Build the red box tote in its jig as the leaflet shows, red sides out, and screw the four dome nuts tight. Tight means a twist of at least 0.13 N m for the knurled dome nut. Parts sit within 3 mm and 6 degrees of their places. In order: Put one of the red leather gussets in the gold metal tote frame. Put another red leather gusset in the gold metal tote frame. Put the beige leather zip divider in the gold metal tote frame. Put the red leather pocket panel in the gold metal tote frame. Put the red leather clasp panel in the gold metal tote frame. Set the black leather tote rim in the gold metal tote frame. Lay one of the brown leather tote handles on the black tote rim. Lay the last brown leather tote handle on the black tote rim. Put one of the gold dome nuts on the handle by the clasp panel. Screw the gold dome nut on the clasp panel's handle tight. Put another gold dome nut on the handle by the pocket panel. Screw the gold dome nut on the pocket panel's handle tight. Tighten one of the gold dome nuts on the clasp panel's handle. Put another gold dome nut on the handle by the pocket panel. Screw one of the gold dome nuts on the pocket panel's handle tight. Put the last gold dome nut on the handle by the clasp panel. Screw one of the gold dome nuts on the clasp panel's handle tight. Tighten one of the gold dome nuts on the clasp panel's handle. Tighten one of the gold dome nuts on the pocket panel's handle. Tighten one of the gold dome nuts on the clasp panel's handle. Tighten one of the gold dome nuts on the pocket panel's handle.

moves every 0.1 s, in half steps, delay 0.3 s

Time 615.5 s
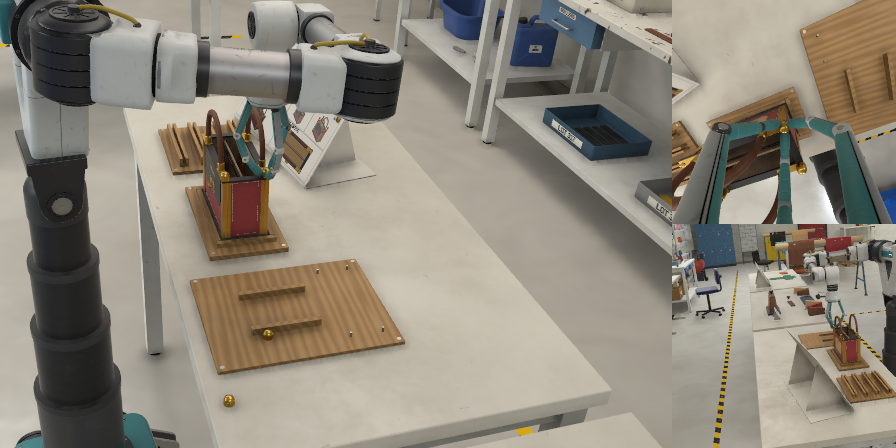C531 R482688597501600503443503418014t500486698i512506698m490507698e515605517

hold
Rt500506498i490498497m505494498
Rt500507498i489498497m506493497
Rt500509497i488497496m507492496
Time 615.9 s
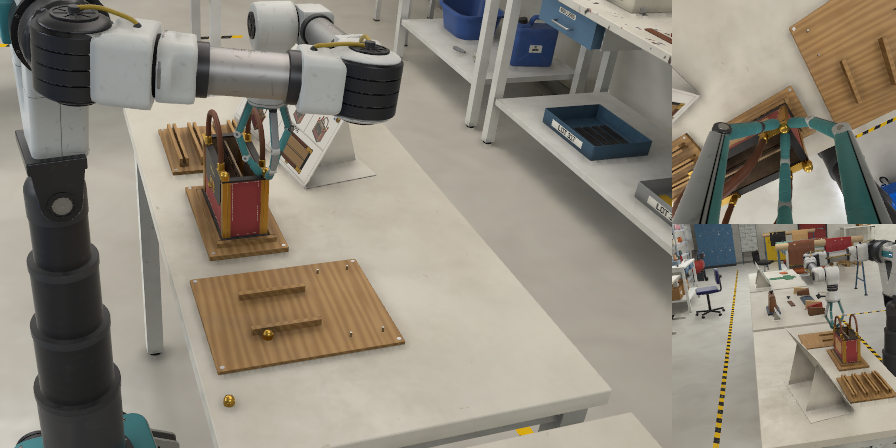C531 R482688597501600503431503427014t500486699i513505698m491508698e515605517

R496498500500502500500
R496498500500518500500i488498497m507491497
R496498500500532500500
R496498500500530500500
hold
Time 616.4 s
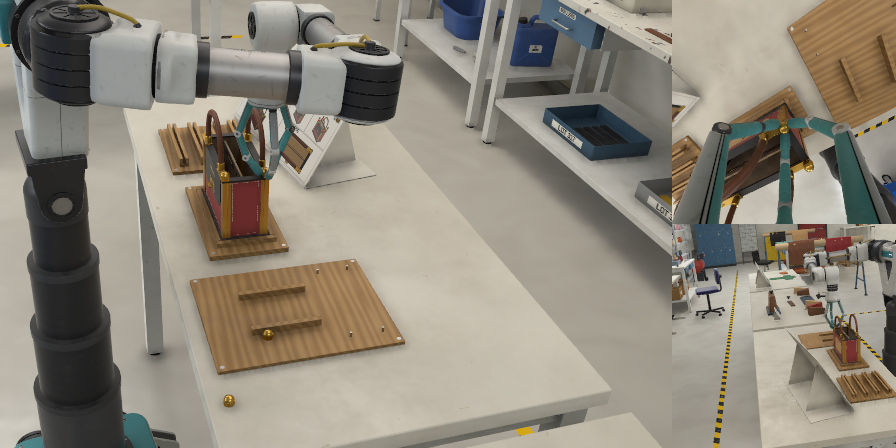C531 R482688596501600503430503429013t500486699i512505698m491507697e515606517

Rt500507498i490500497m505491497
Rt500508497i488500496m507490496
hold
Rm506489496
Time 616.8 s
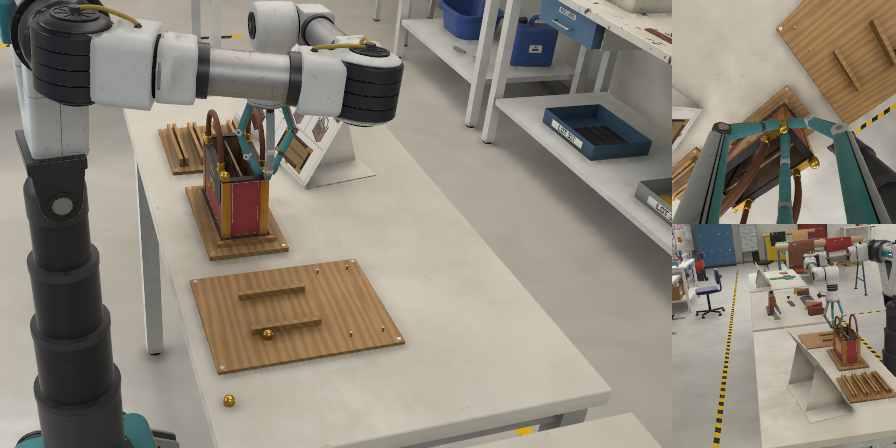C531 R481688596501600503421503439013t500486699i512504698m491508698e515606517

Rt500504499i494500498m503495498
Rt500500501i500500501m500500501
Rt500499500i501501500m499501500
Rt500499500i501501500m498501500
Rt500498499i501501499
Ri501501500m498501500
hold
Ri502502501m497500501
Rt500499501i502502501m497500501
Ri502503501m497500501
Rm497500501
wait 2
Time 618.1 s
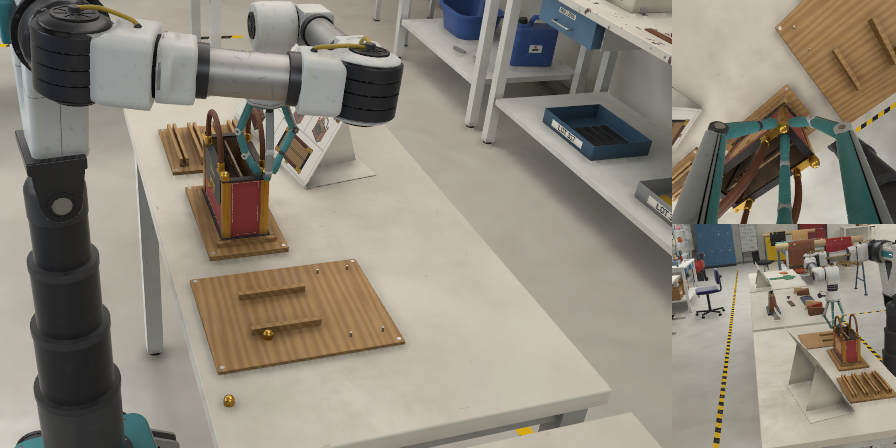C531 R481688596501600503420503439022t500482699i516508699m486509699e515606517

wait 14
R498498502500488498500i499500500m501500500
R498496504500472498500t500501500
R498496504500448498500
R498496502498432500500e500488502
R498498502498442500500
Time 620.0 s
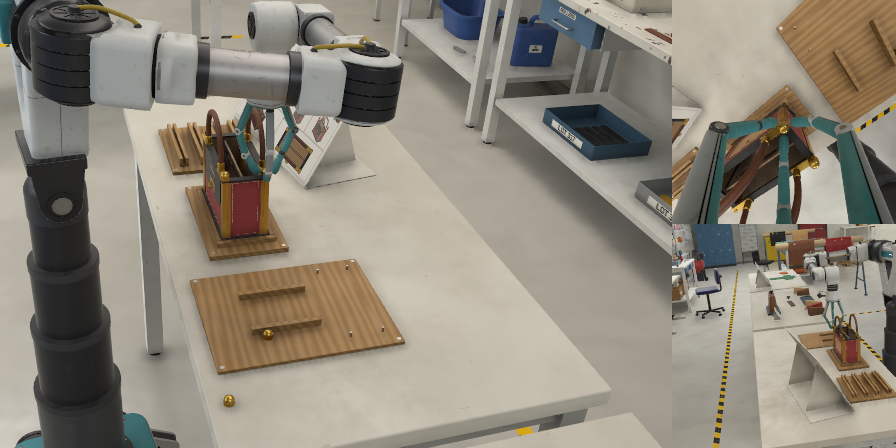C531 R481688596502600503422503437024t500481699i516509700m484509700e515606517

hold
hold
hold
hold
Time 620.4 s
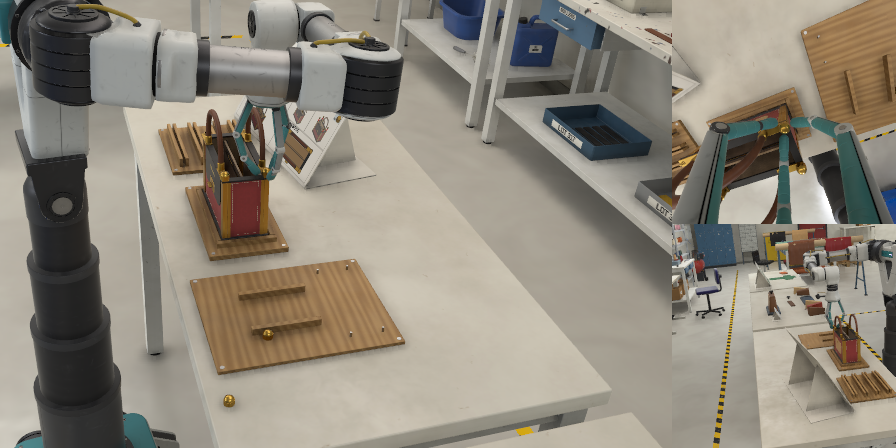C531 R482688597501600503446503416023t500482699i515509700m485509700e515604518

hold
Rt500502500i497498499m503498499
R498500500t500506498i492495497m508495497
R498500500500502500500t500504500i496498500m504498500
Rt500501500i498499500m501499500
Rt500503499i493496498m506497498
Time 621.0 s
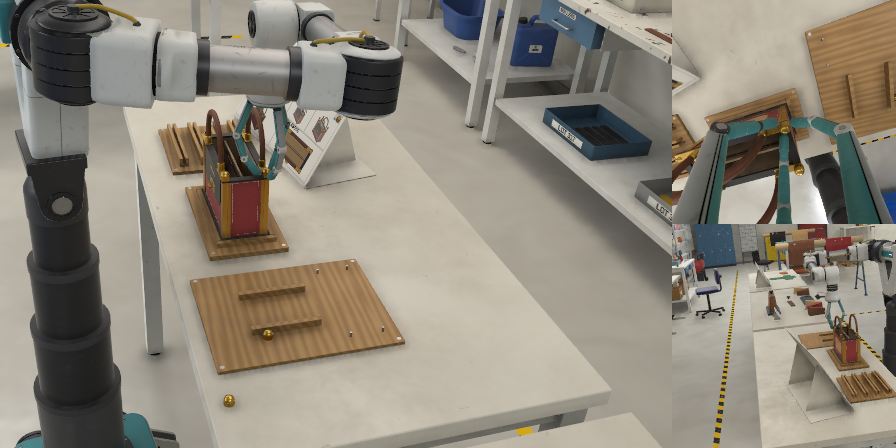C531 R482688597501600503448503414020t500484699i514508699m486508699e515604518

R496498502500502500500t500508497i488493495m511494495
hold
Rt500506498
R496498502500502500500
hold
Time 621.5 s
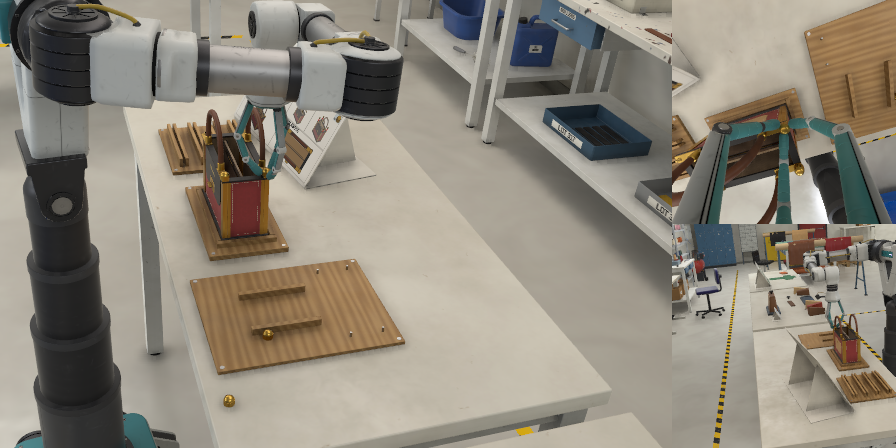C531 R482688597501600503448503415014t500487698i512507699m489506698e515604518

hold
hold
R498498500t500511496i483489493m516491494
Rt500515494i479487490m520489491
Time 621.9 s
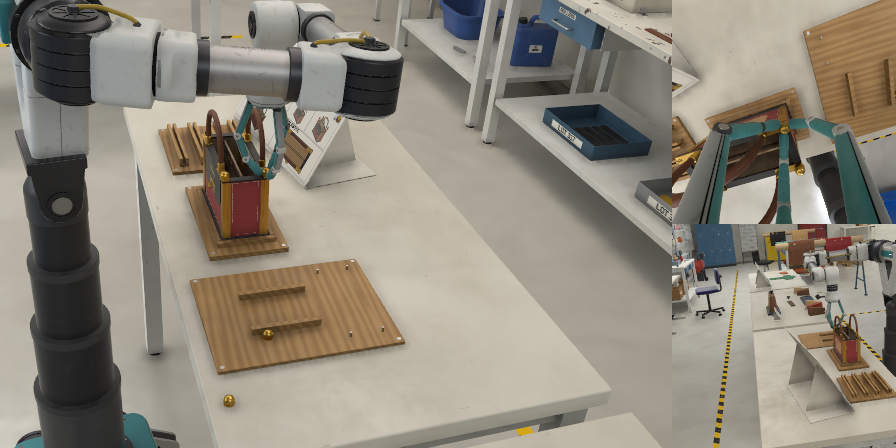C531 R482688597501600503447502415013t500487698i512507699m489506698e515604518

R498498500500502500500
Ri479487490m520489491
R496498502
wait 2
R496498502500516500500
R496498500500528500500
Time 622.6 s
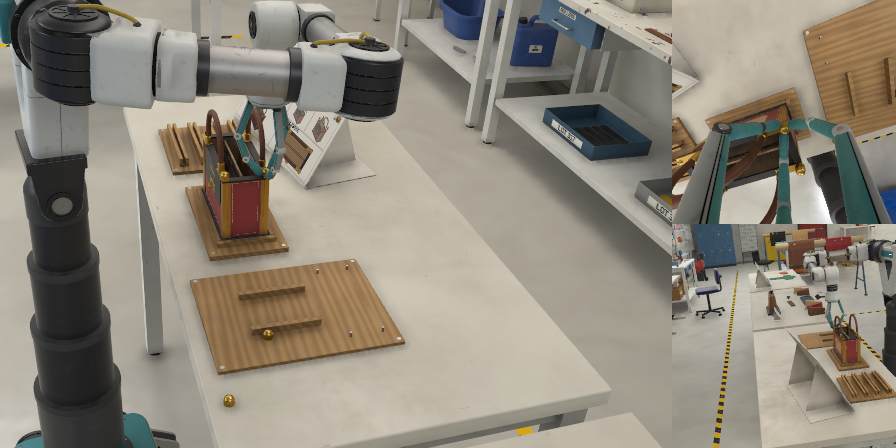C531 R482688597501600503446502416012t500488698i511507698m490506698e515604518

R496498500500528498500
hold
hold
R498498500500502500500m518487492
hold
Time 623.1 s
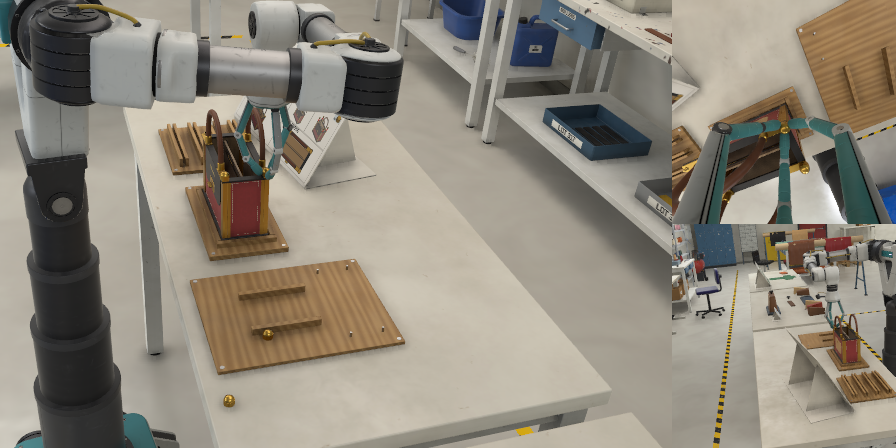C531 R482688597501600503437503422012t500488698i512506698m491507698e515605518

hold
R498498500500516500500
R498498500500530500500
R498498500500530500500i477489490m517486491
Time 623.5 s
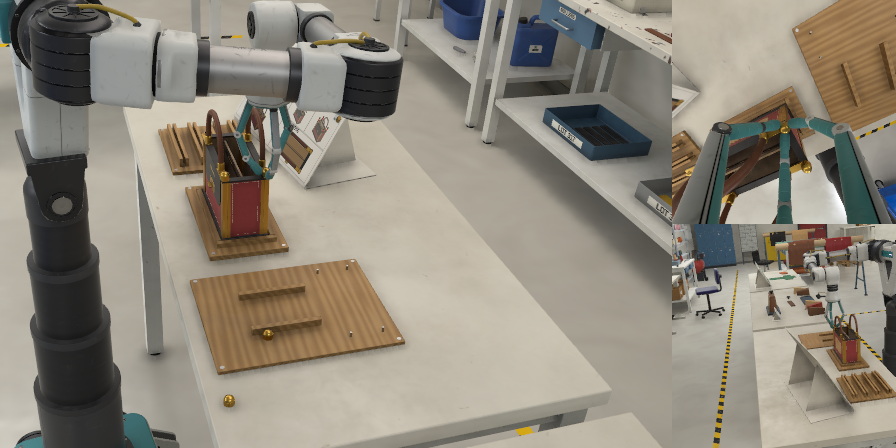C531 R482688597501600502435503424012t500488698i512506698m491507698e515605518

hold
hold
Ri477492491m517484492
hold
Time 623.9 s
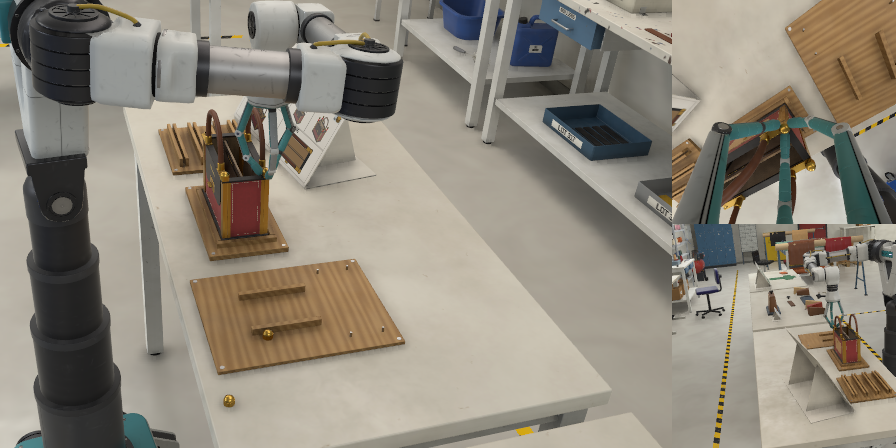C531 R482688597501600502427503432012t500487698i512505698m491507698e515605518

Rm517483491
R496498502500508500500
R496498502500522500500
R496498502500528500500i477493491m517482491
R496498502500522500500
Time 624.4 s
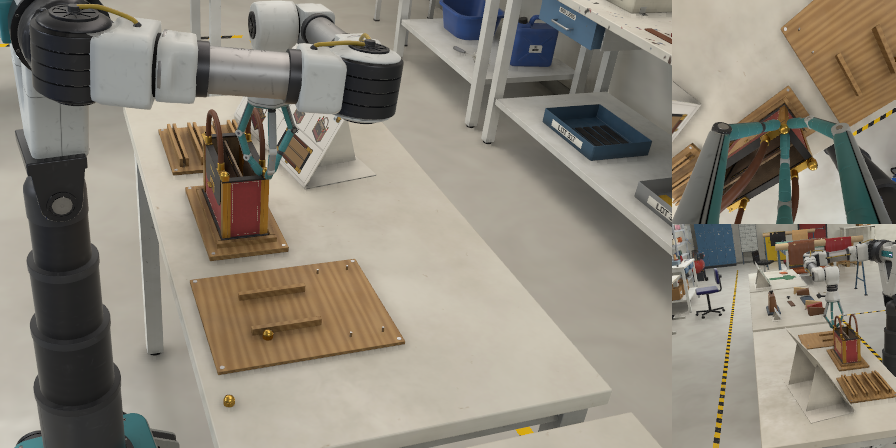C531 R482688596501600502425503434012t500488698i511505698m490507698e515605518

Ri476494491m516481491
hold
Ri476496491m515480490
hold
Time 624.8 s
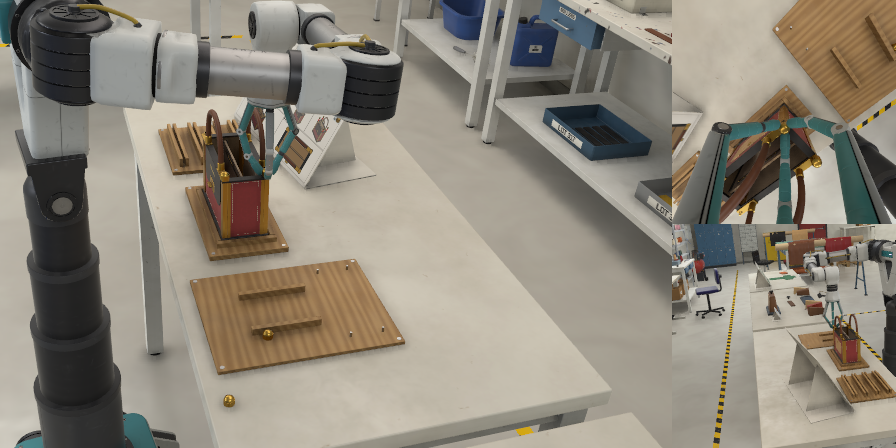C531 R481688596502600502418502444012t500488698i512504698m491507698e515606518

hold
Ri475496491m515479491
hold
Ri475497491m514478491
hold
Rt500512496i481495493m514486493
Rt500504499i492499498m505494498
Rt500499500i501500500m500501500
Rt500499500i501501500m499500500
Rt500499500m499500500
hold
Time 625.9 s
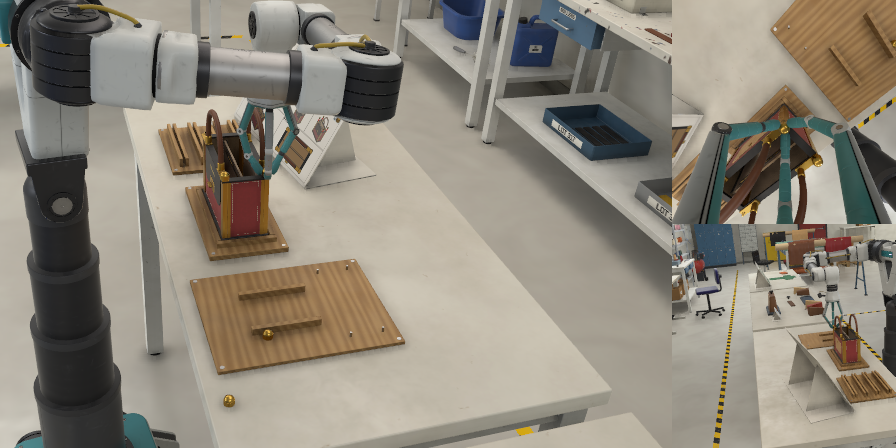C531 R481688596501600502417502445015t500486698i514504699m490509699e515606518

Rm499499500
hold
Ri498500499
hold
hold
Ri497500500
hold
hold
Ri497500499
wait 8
Ri497501499
Rt500499500i498501499m499501500
R496498500500502498500
hold
R496496502t500501499i499501499
R496496502500496500500
R498496502500476500500t500501500
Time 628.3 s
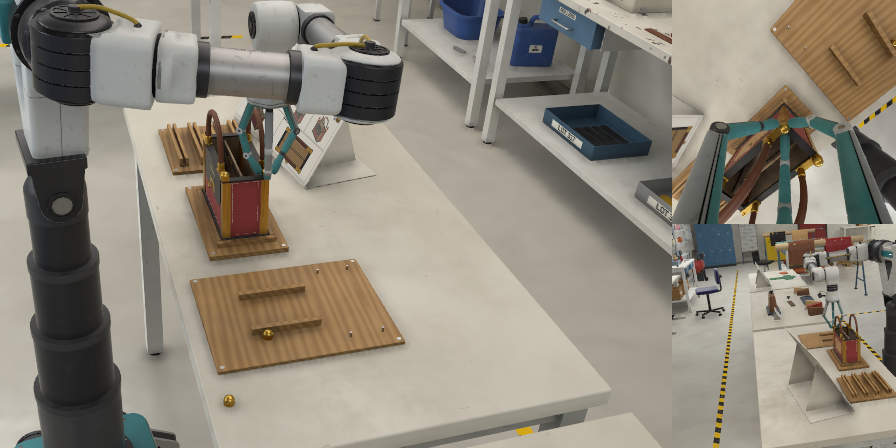C531 R481688596502600502416503445017t500484698i513506698m488509699e515606518

R498498500500452500500i499500500
R498498500500434500500
R496498500500430500500i500499500
R496498502500448500500
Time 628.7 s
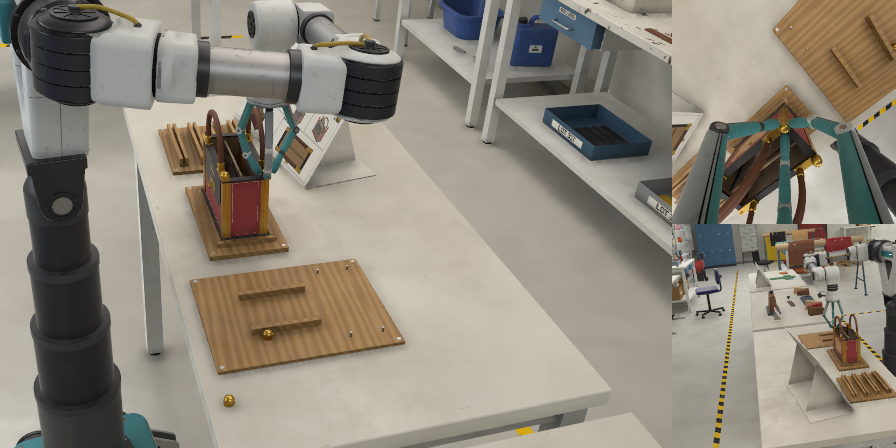C531 R481688596502600502420503440018t500485698i514507698m488509699e515605518

Ri501498501
hold
hold
hold
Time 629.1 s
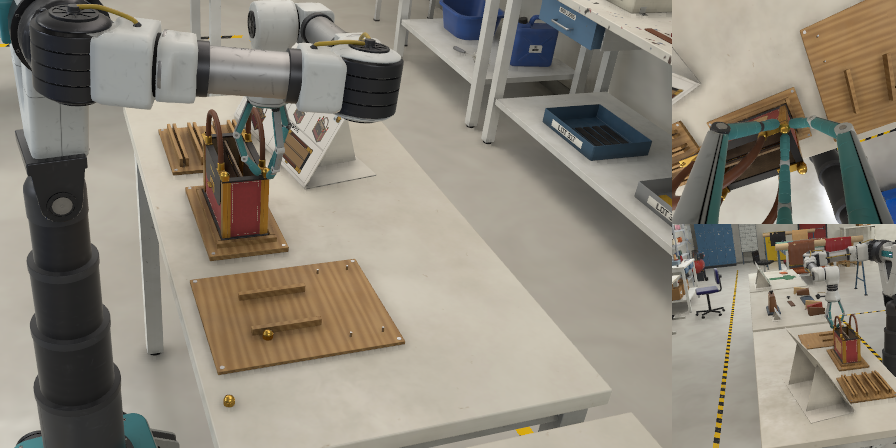C531 R482688597501600503445503417018t500485698i514508698m488509699e515605518

Rt500497502i500501501m498499501
Rt500499501i497501500m501498500
R498500500500502500500t500504499i491497498m507495498
Rt500509497i487494495m513492495
R496500500t500508497i487494495
R496500500500502500500t500506498i489495496
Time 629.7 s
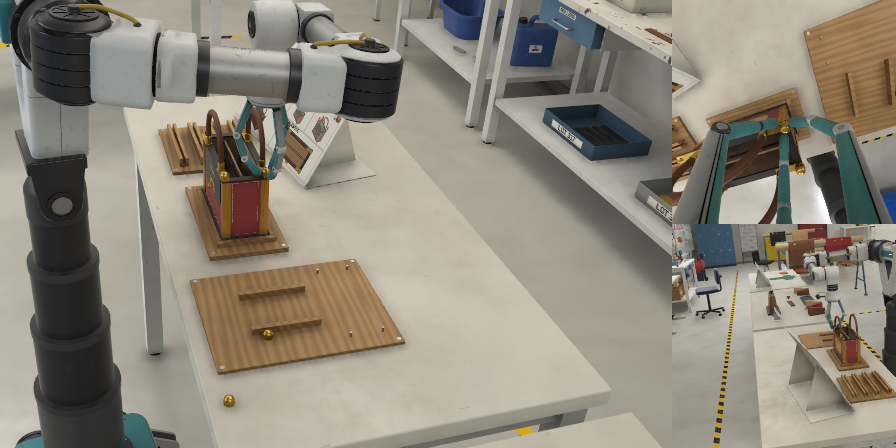C531 R482688597501600503446503416019t500484699i514507699m487508699e515605518

Rt500504499i491496497m508496497
R496498502500502500500
hold
Rt500505499
Ri490496497
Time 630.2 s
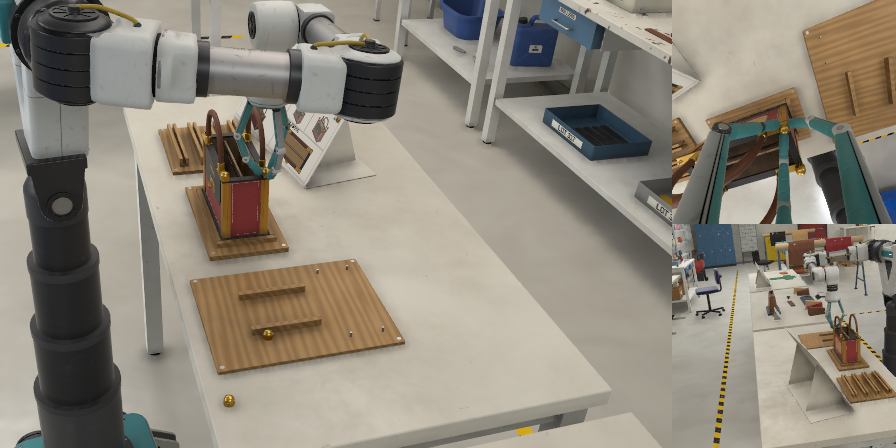C531 R482688597501600503445503416013t500487698i513506699m489506698e515605518

hold
Ri489495496m509495497
Rt500505498
hold
Rt500513496i480490492m518490493
R498498500500502500500t500522491i468483484m530483485
Rt500527488i463480480m535481481
Ri462480480m535480481
R496498500i462483480m536480480
Rt500527488i461482479m537478478
Ri461483479
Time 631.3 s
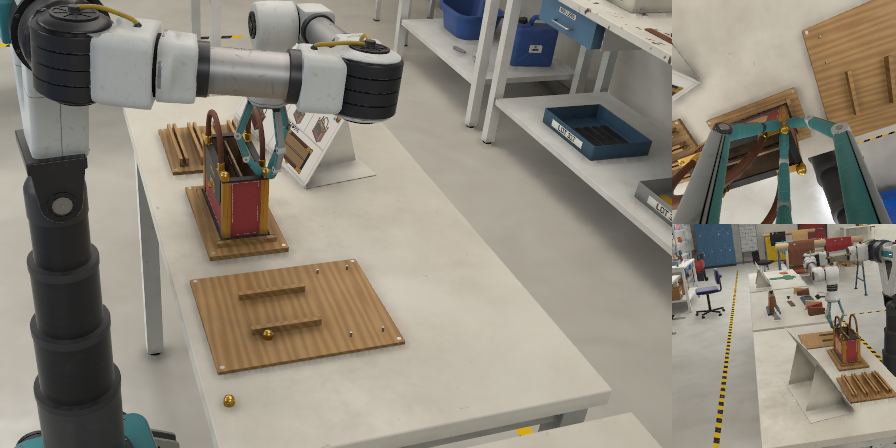C531 R482688597501600503444503417011t500489697i512504698m490506698e515605518

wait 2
R496498500500514500500
R496498500500526500500
R496498500500526500500i460484479
hold
Ri458487479m535477479
